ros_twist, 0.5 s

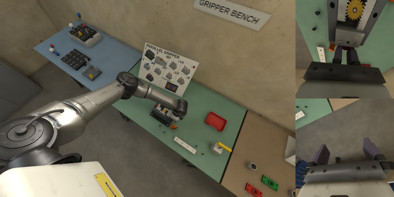R 368 -456 366, 0 0 -100, 0 -100 0, 94. L 508 88 101, 0 0 -100, 99 16 0, 16. Base. Head 45 64. Camera 204 44 898, 31 31 -90, 71 -71 0

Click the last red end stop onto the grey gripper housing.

right_twist: {linear: {x: 0.000, y: 0.000, z: 0.000}, angular: {x: 0.00, y: 0.00, z: 0.00}}
right_gripper: {position: 0.094}
left_twist: {linear: {x: 0.001, y: -0.002, z: 0.006}, angular: {x: 0.00, y: 0.00, z: 0.00}}
left_gripper: {position: 0.031}
cmd_vel: {linear: {x: 0.000, y: 0.000}, angular: {z: 0.000}}
head: {pan: 0.00, tilt: 0.00}
